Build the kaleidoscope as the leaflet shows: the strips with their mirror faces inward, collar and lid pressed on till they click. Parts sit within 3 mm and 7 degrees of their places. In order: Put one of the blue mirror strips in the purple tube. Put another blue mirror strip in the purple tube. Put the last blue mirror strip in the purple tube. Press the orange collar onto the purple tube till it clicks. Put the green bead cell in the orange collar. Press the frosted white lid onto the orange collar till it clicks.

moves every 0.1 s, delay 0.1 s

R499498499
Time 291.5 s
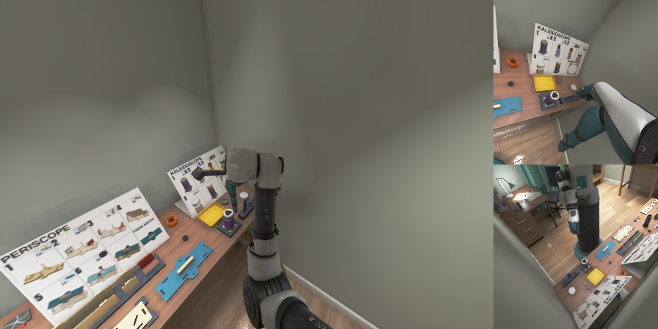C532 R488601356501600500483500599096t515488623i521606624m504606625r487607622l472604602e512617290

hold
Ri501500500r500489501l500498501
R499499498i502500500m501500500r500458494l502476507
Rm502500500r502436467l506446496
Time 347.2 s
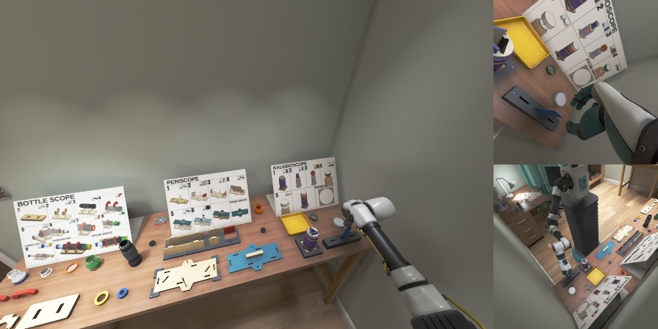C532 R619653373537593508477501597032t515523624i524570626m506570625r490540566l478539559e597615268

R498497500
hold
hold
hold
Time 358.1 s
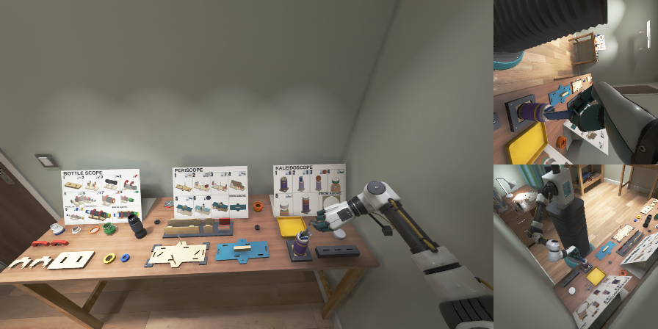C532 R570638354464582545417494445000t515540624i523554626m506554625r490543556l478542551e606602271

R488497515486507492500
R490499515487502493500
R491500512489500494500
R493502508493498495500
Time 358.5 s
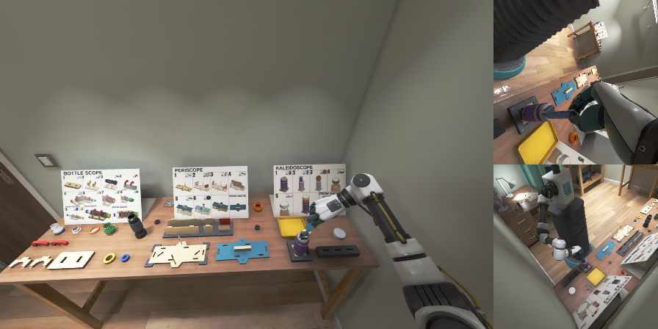C532 R567638359475591533412493453000t515540624i523553626m506554625r490543556l478542551e597608279

R494502504495496497500m499491495
R496501501
hold
R499499499
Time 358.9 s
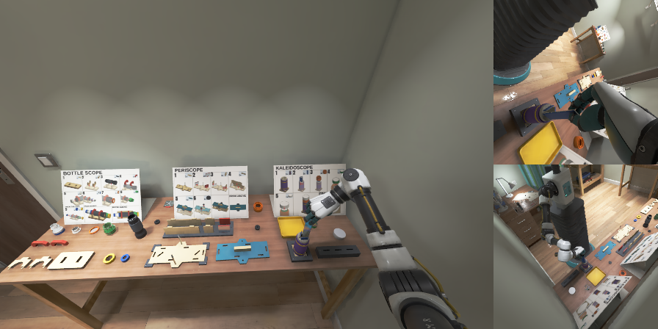C532 R566639360477594526414493450000t515540624i523554626m506554625r490543556l478542551e589610286

hold
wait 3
R499498498
hold
hold
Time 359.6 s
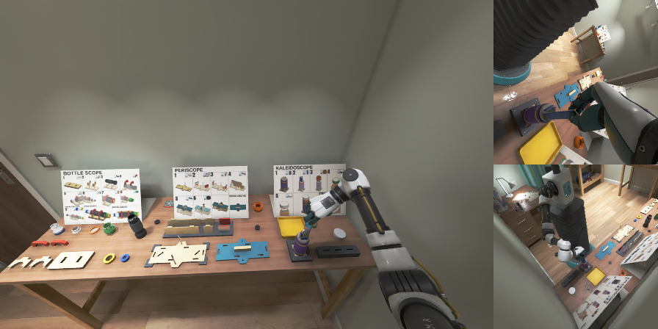C532 R565639360478594527414493450000t515540624i523554626m506554625r490543556l478542551e589610286

hold
R498502499500499500500
R498508499500497500500
R497517499500496500500
R498525500500496499500
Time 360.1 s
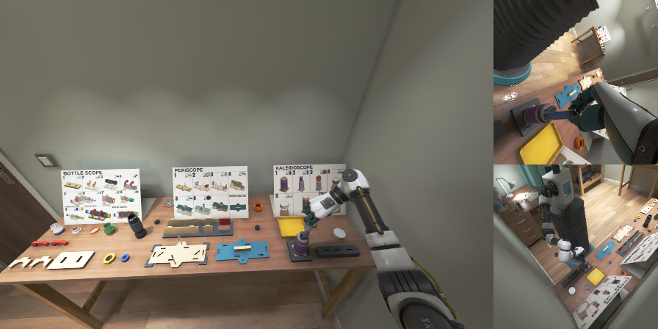C532 R565641360477594526414493449000t515540624i523554626m506554625r490543556l478542551e588610287

R498531500
R499532499
R500527498
R500520497
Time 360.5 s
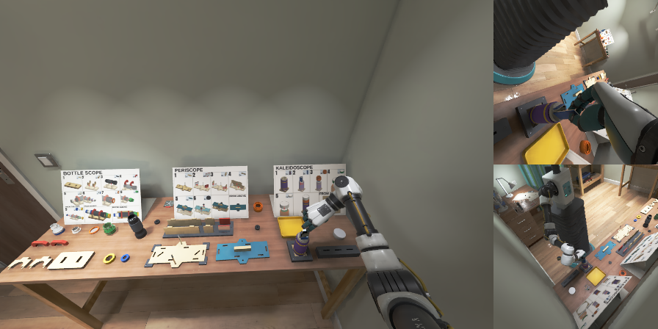C532 R565652360477594525416494446000t515540624i523554626m506554625r490543556l478542551e583613287

R500513498
R499509498
R498504499
hold
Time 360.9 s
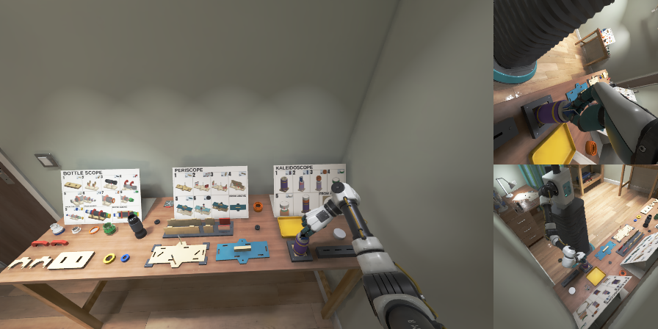C532 R565658360477594525416494446000t515540624i523554626m506554625r490543556l478542551e581615287

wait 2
Rt501510497i499495498m500496498
R499498498t500499500i500499500m500499500
R499497498t500498500i500502500m500502500
R499495498t500496500i500505500m500504500
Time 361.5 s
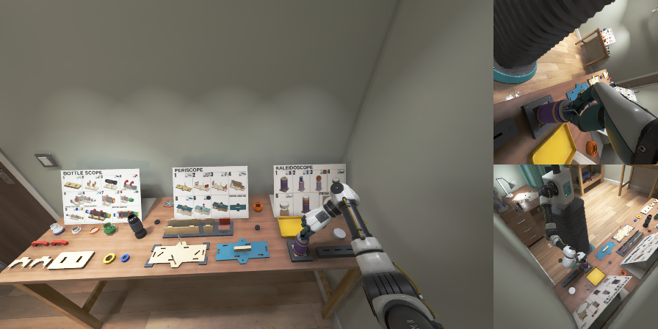C532 R565659360477594525416494446001t515538624i523554626m506555625r490543556l478542551e581615287

R499486499t500495500i500508500m500507500r500499502l500499501
R499476499t500495500i500508500m500506500r500496504l501498505
R499472499i501505500m500503500r500499505l500499503
R500476499i501501500r500499503l501498505
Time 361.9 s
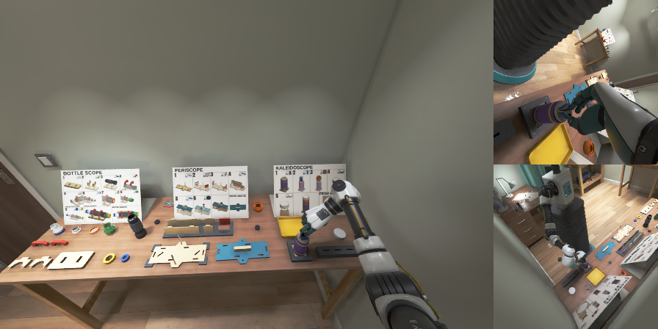C532 R565654360477594525416494446013t515533624i523561625m506561625r490541558l478541553e582614287

R499485499r500501505l500500503
Ri500499500l500500503
Rl500500502
Rr500500502
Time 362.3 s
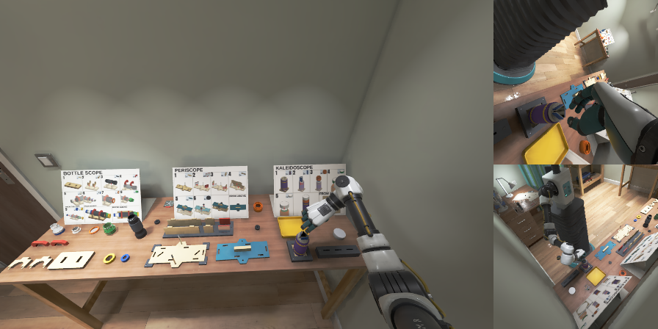C532 R565649360477594525416494446014t515533624i524561625m506561625r490541564l478540557e584613287

hold
Rr500499501l500500501 B503500505
Rr500499501 B511500518
B522500536
Rl501499501 B532500552
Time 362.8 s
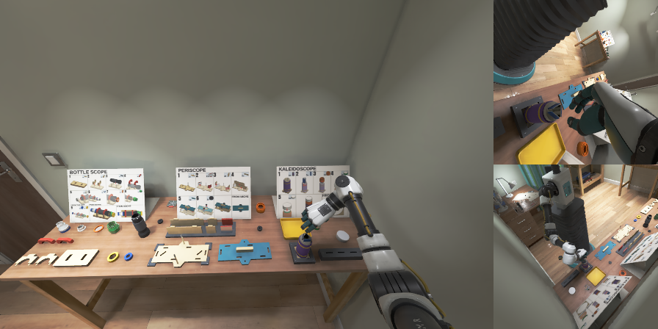C532 R565649361477594526416494446014t515532624i524561625m506561625r490540566l478540559e585613287

B537500559
B535500556
B528500545
B517500528
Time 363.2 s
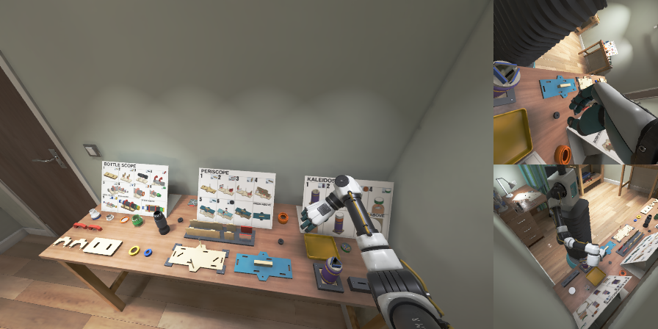C533 R565650359477594525416494446014t515532624i524561625m506561625r490540566l479539560e585613282

hold
hold
hold
hold
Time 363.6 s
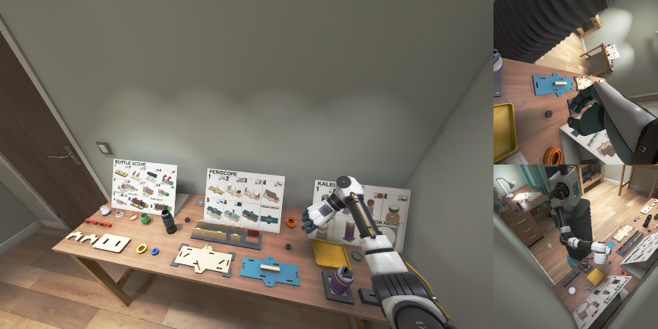C532 R565649359477594526416494446014t515532624i524561625m506561625r490540566l479539560e586613286

hold
hold
hold
hold
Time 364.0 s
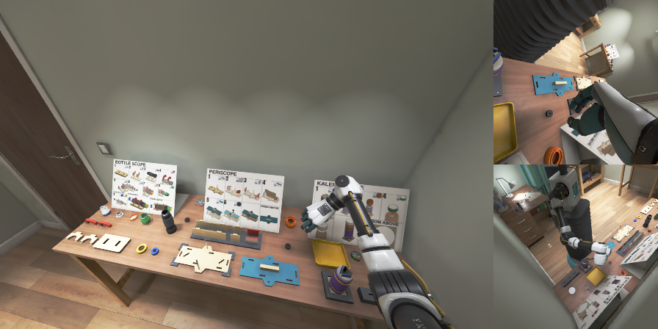C532 R565649360477594525416494446014t515532624i524561625m506561625r490540566l479539560e584613287

hold
R498497501499509499500t500494500i500506500m500506500
R497497505497519498500t500482500i500518500m500518500
R496499509496529497500t500471500i500528500m500527501
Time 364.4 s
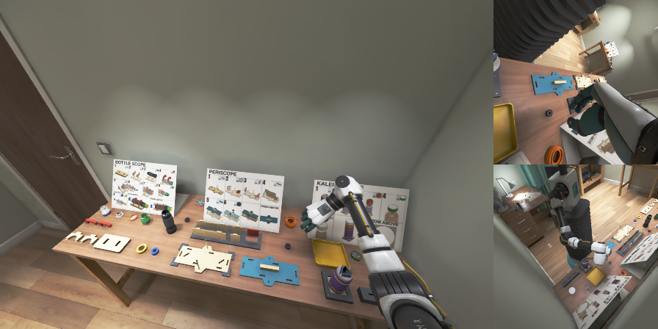C532 R565649361479594526413494451019t515530624i524564625m506564625r490540566l479539560e584613287

R495503511495533497500t500475500i500525500m500522501
R495506514495536498500t500484500m500515500
R495509516495536499500
R495511519495536499500
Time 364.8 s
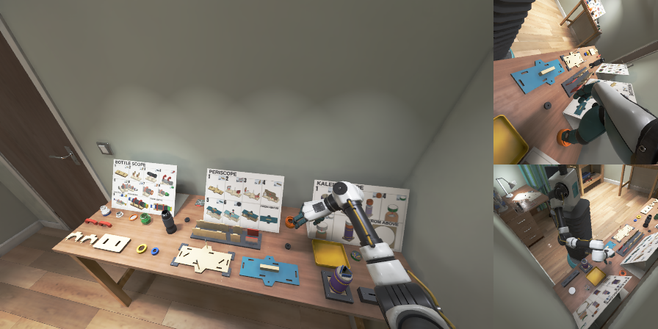C532 R564651366493597525400495492073t515502625i524592626m506590626r490540566l479539560e586616282

R495514521495536499500
R494516523494536500500
R495517523494536501500
R495518524495536502500
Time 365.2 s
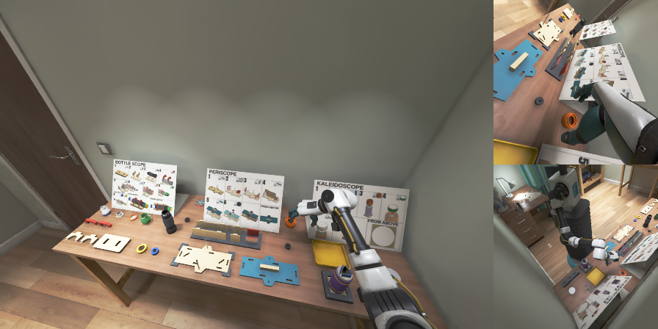C532 R563657374504598517408497538076t515501625i524592626m506592625r490540566l479539560e580621280

R496518525495537502500
R496519525496536502500
R496519525496536503500
R495519525496536503500
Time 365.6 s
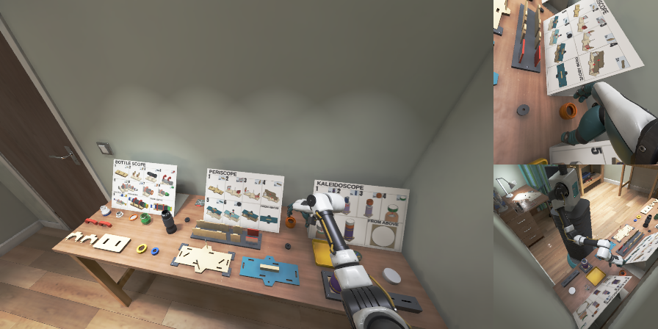C532 R562664383506599508435498576076t515501625i524592626m506592625r490540566l479539560e570624283

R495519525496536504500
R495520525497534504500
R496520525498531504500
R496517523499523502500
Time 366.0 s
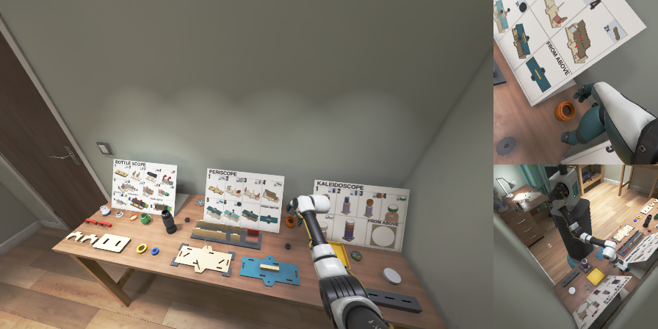C532 R561672392502600501475500597076t515501625i524592626m506592625r490540566l479539560e558624289

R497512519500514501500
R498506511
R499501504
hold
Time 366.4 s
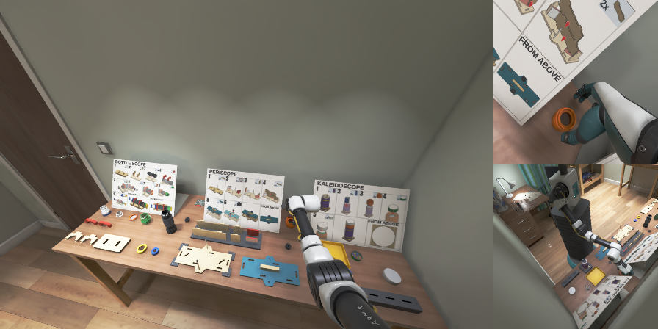C532 R560677399500600500492500600076t515501625i524592626m506592625r490540566l479539560e552619296

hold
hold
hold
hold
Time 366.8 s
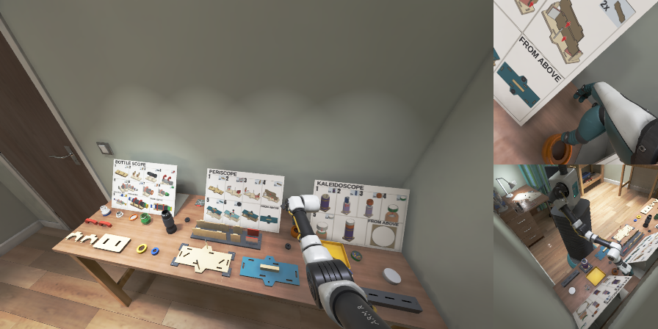C532 R560677399500600500492500600076t515501625i524592626m506592625r490540566l479539560e551619296

hold
R503498489500500498500
R506499478500500496500
R509500465501501492500
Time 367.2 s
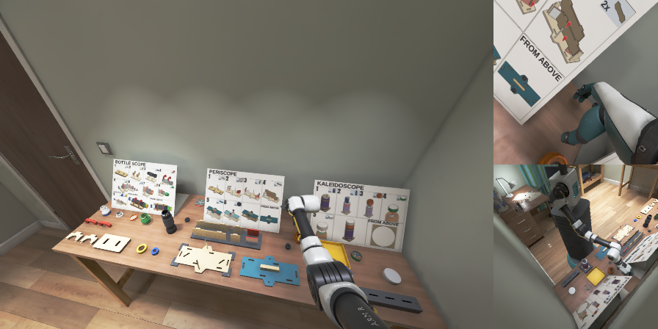C532 R560677397501600500492500600076t515501625i524592626m506592625r490540566l479539560e551619295

R509498460501501490500
R508498461501500490500
R507498467500500491500
R505500476500500494500
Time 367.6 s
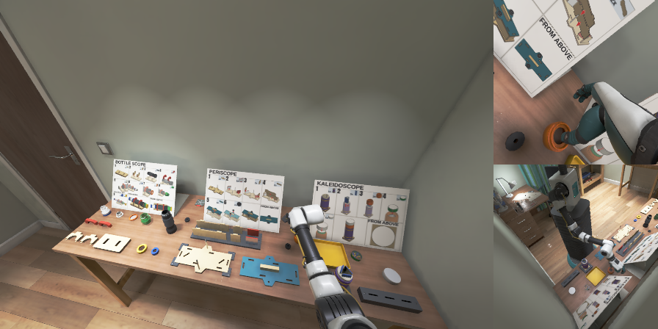C532 R564677384513599502492499600076t515501625i524592626m506592625r490540566l479539560e554630281

R503500483500500496500
R501499490
hold
hold
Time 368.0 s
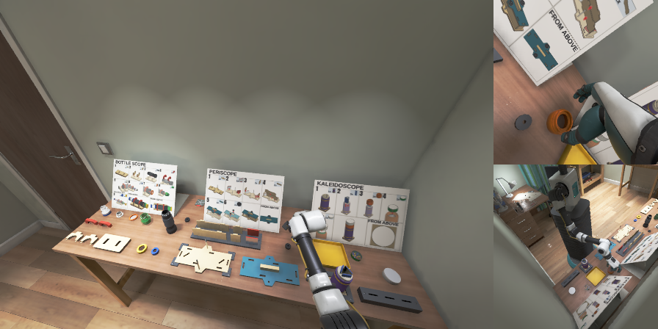C532 R566677378518598502492500600076t515501625i524592626m506592625r490540566l479539560e556633274

hold
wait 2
R500506495
R501514492
R501521490
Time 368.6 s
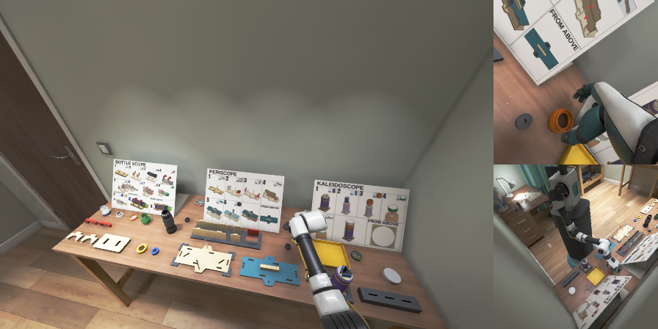C532 R566679377518598501492500600076t515501625i524592626m506592625r490540566l479539560e556634274

R501521493
R501519495
R500514497
hold
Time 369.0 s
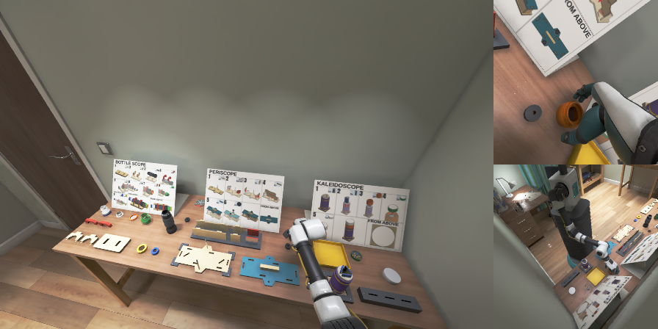C532 R567687375518598501492500600076t515501625i524592626m506592625r490540566l479539560e556635271

R499502499
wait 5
R499498500
hold
hold
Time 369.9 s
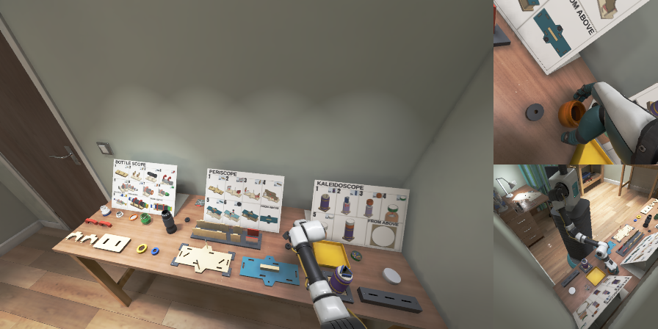C532 R567688375518598501492500600076t515501625i524592626m506592625r490540566l479539560e555635271

hold
Rt500504500i500496500m500495500
hold
Ri500496500m500495500
Rt500503500i500496500m500495500
Rt500503500i500496500m500495500
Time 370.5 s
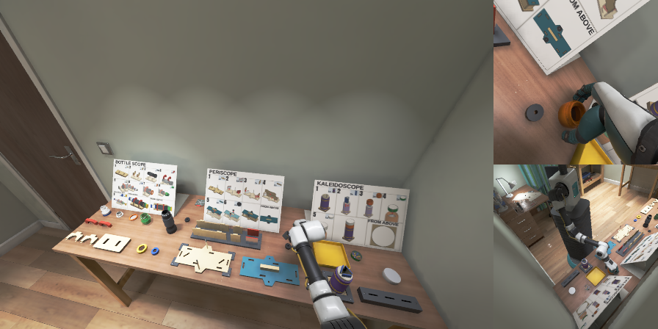C532 R567688375518598501492500600068t515505625i524588626m506587625r490540566l479539560e555635271

Rt500504500i500496500m500495500
Ri500496500m500495500
Rt500504500i500495500m500495500
Ri500495500m500495500
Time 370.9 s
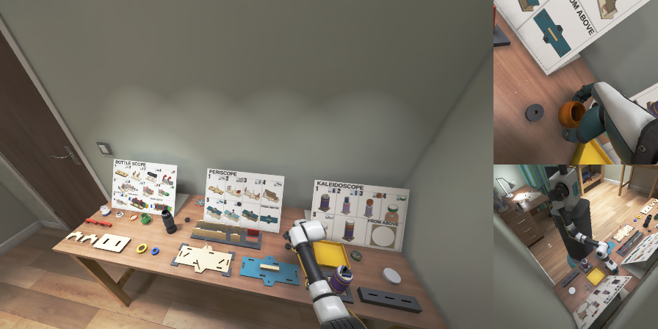C532 R567688375518598501492500600059t515508625i524584626m506581625r490540566l479539560e555635271

Rt500504500i500495500m500495500
Rt500504500i500495500m500495500
Rt500499500i500495500m501500500
R500496499i500495500m500501500
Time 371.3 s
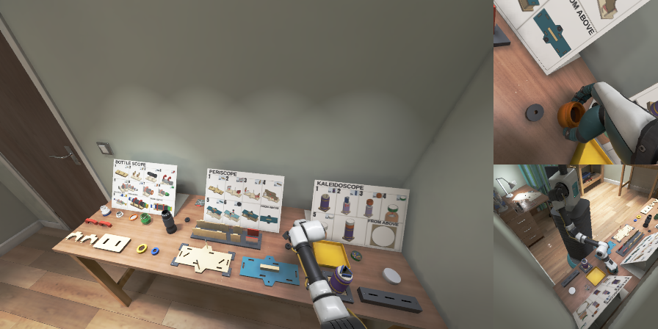C532 R567688375518598501492500600052t515511625i524578626m506577626r490540566l479539560e555635271

R500485499t500512499i499495499m500494498r500500499l500500499
R501471497500501500500t501527496i499490498m499487497r500500497l500500497
R504457488500506500500t503537492i498486497m499483495l501500497
R509451477500512500500i499485497r500500497
